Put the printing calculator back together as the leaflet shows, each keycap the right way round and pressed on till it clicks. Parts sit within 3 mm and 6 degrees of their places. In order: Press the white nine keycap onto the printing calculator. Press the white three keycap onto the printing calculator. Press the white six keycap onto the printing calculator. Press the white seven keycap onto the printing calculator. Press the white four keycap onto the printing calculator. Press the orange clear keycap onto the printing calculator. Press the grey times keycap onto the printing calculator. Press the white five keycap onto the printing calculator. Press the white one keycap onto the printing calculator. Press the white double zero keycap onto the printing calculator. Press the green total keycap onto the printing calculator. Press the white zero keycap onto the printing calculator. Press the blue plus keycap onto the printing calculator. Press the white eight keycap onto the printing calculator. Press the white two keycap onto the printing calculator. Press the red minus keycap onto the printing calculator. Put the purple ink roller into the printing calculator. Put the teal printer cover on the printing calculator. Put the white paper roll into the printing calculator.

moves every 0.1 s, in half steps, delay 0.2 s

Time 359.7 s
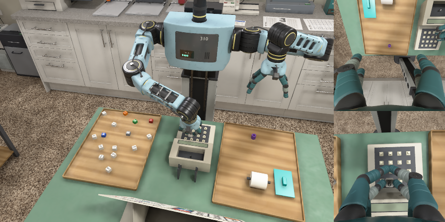C541 R524712455510591541597500477000t519494629i519505630m481515631r481485631e464656486 L594657451500600501402500522111t519566631i519434631m481434631r481566631e650635490

hold
hold
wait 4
R496498502
hold
hold
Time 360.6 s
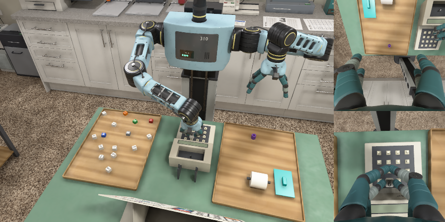C541 R524713454510591541597500477000t519494629i519505630m481515631r481485631e465656486 L593657451500600501402500522111t519566631i519434631m481434631r481566631e650635490

R498500503
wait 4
R498498503
hold
hold
R499502502
R499506502
R499510502500498500500
R497510501
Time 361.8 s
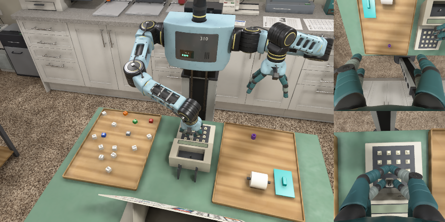C541 R524713454510591541597500477000t519494629i519505630m481515631r481485631e465657486 L593657451500600501402500522111t519566631i519434631m481434631r481566631e650635490

hold
hold
R498500503
hold
hold
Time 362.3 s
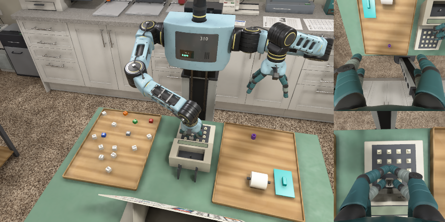C541 R524715454509591541598500478000t519494629i519505630m481515631r481485631e465657486 L593657451500600501402500522111t519566631i519434631m481434631r481566631e650635490

R498502503
R498506503
R499508502
R499508502
hold
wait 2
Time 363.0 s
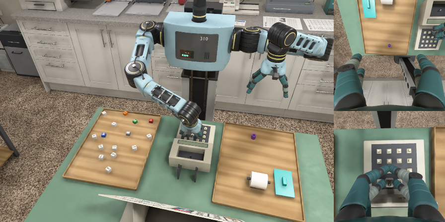C541 R524716454509591541598500478000t519494629i519505630m481515631r481485631e465658486 L593657451500600501402500522111t519566631i519434631m481434631r481566631e650635490

R498500503
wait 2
R498502503
R498504503
R498504503
hold
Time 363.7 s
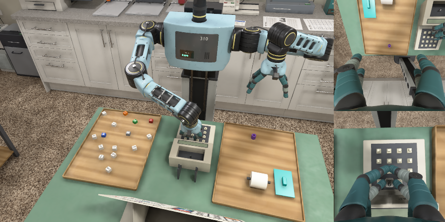C541 R524717454509591541598500478000t519494629i519505630m481515631r481485631e465658486 L594657451500600501402500522111t519566631i519434631m481434631r481566631e650635490

hold
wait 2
R499502502
R499504502
R498506503
R498506503
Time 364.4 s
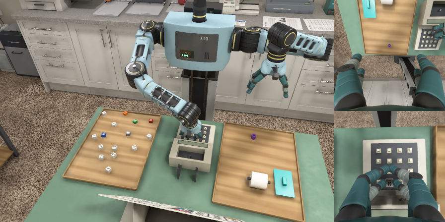C541 R524718454509591541598500478000t519494629i519505630m481515631r481485631e466659486 L593657451500600501402500522111t519566631i519434631m481434631r481566631e650635490

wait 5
Rt500507497i500488494m500485494r500515494
R498500503t500504498i500491496m500488496r500512496
R498498503t500503499i500494497m500490497r500510497
R496496502t500502499i500495498m500492497r500508497
R498494503i500496499m500493498r500507498
R498492503t500501500i500497499m500493498r500506498
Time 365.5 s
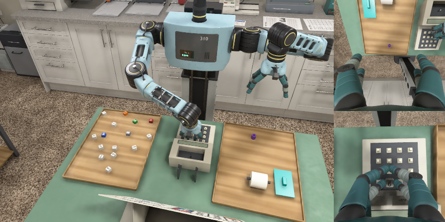C541 R524718454509591541598500478000t519493630i519506630m481516631r481485631e465659487 L593657451500600501402500522111t519566631i519434631m481434631r481566631e650635490

R498492503i500497499m500494498r500505498
R498492503i500498499
Rm500495499r500505499
Rr500504499
Rt500501500i500498499
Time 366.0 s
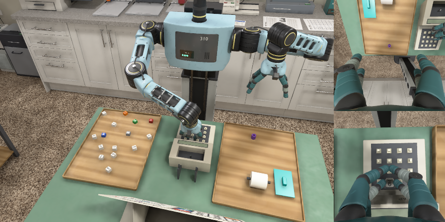C541 R524717454509591541598500478000t519493630i519506631m481516631r481485631e465658486 L593657451500600501402500522111t519566631i519434631m481434631r481566631e650635490

Rm500495498
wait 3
R498496503
R498494503i500499499
R498492503
R498492503
hold
Rm500496499
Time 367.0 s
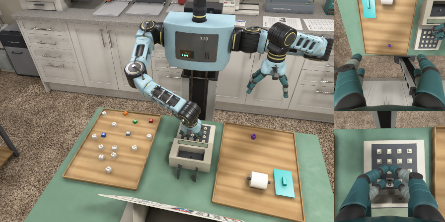C541 R524716454509591541598500478000t519493631i519507630m481516631r481485631e465658486 L593657451500600501402500522111t519566631i519434631m481434631r481566631e650635490

Rr500502499
Ri500497499r500502499
Rm500497499
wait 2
R498492503i500499500m500499500
R496486502t500497500i500503500m500501500r500499500
R491474504500496500500t500487500i500513501m500508501r500491501
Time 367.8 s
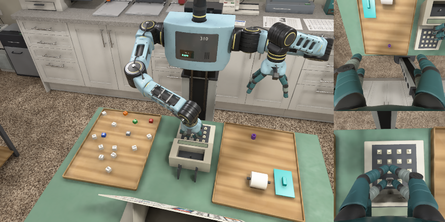C541 R524715454509591541598500478000t519493631i519507630m481512630r481488630e465658486 L593657451500600501402500522111t519566631i519434631m481434631r481566631e650635490

R483466506500490500500t500486500i500515500m500510501r500490501
R461466514500478500500
R440472522500468500500i500506500e457480505
R414482530500460500500e439482512
R395490535500458500500e426486519
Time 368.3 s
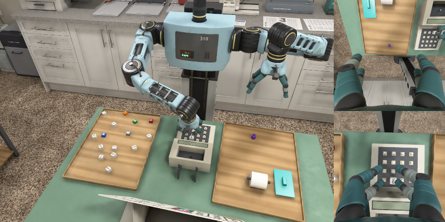C541 R519710456506591541599500488027t519479631i519521631m481522631r481479631e461655487 L594657451500600501402500522111t519566631i519434631m481434631r481566631e650635490

R384496538502456501500e421490527
R381502538502454501500e421480530
R382502541502454501500e421470534
R383502544502454501500e423470540
R381502543502454501500
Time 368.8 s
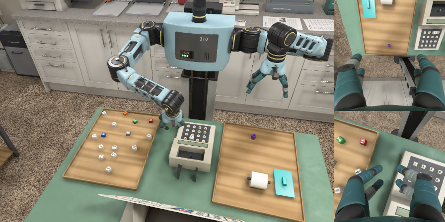C541 R497709463493591540598499518027t519478631i519522631m481522631r481478631e444651492 L593657451500600501402500522111t519566631i519434631m481434631r481566631e650635490

R378500541502454501500
R376502540502456501500
R374502539502456501500
R374502539502454501500
R375504537501454503500e435482573
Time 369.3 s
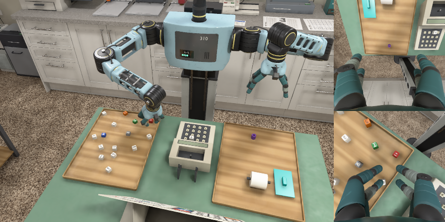C541 R472709471481591536588499548027t519478631i519522631m481522631r481478631e428648504 L593657451500600501402500522111t519566631i519434631m481434631r481566631e650635491

R378502536501454503500
R381502536502454501500
R382504537502454501500
R386508539502456501500
R395514535501456503500
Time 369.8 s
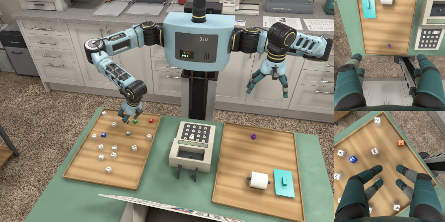C541 R447710478470591528568499573027t519478631i519522631m481522631r481478631e415645520 L593657451500600501402500522111t519566631i519434631m481434631r481566631e650636490

R408518529501456503500
R427522521501460503500
R443526517501466503500
R461524514499476502500
R476518509
